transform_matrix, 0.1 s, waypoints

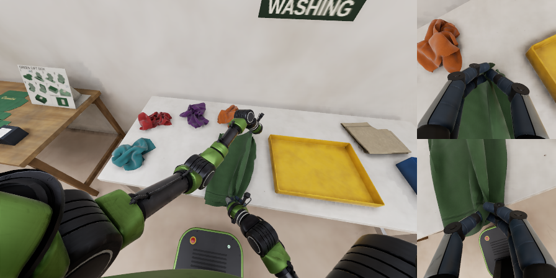R 315 -88 68, 59 0 -81, -27 -94 -20, 0, tips 0 -5 145, 12 3 145, -12 5 148. L 742 -180 123, 63 -13 -77, -46 -86 -23, 0, tips 0 7 146, 12 -3 147, -12 -5 147. Base. Head 8 52. Camera 107 9 790, 61 9 -79, 14 -99 0
right matrix: 0.762 -0.273 0.588 0.315 -0.341 -0.940 0.004 -0.088 0.551 -0.204 -0.809 0.068; gripper: 0.000; thumb: 0.000 -0.005 0.145; index: 0.012 0.003 0.145; middle: -0.012 0.005 0.148
left matrix: 0.627 -0.459 0.629 0.742 -0.493 -0.859 -0.135 -0.180 0.603 -0.226 -0.765 0.123; gripper: 0.000; thumb: 0.000 0.007 0.146; index: 0.012 -0.003 0.147; middle: -0.012 -0.005 0.147
base: 0.000 0.000 0.000
head: 0.140 0.907

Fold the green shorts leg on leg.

right matrix: 0.764 -0.281 0.581 0.313 -0.349 -0.937 0.005 -0.093 0.543 -0.207 -0.814 0.058; thumb: 0.000 0.025 0.123; index: 0.012 -0.019 0.132; middle: -0.012 -0.023 0.131
left matrix: 0.588 -0.512 0.627 0.740 -0.559 -0.817 -0.142 -0.190 0.585 -0.267 -0.766 0.098; thumb: 0.000 -0.010 0.137; index: 0.012 0.011 0.140; middle: -0.012 0.006 0.140
head: 0.145 0.906
